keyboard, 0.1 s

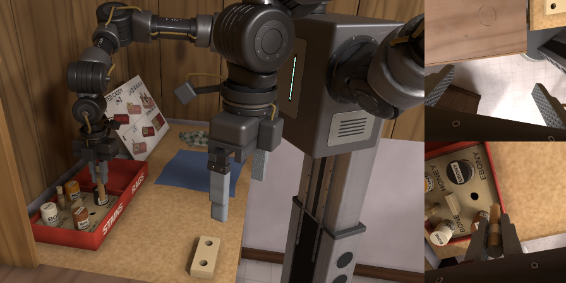R -298 506 824, 1 100 0, 98 -1 -20, 17. L 48 264 410, 0 100 0, 52 0 86, 110. Base. Camera 683, 1 42 91, 100 -3 0

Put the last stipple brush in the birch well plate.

R> a11 f15 w6 q1 x17
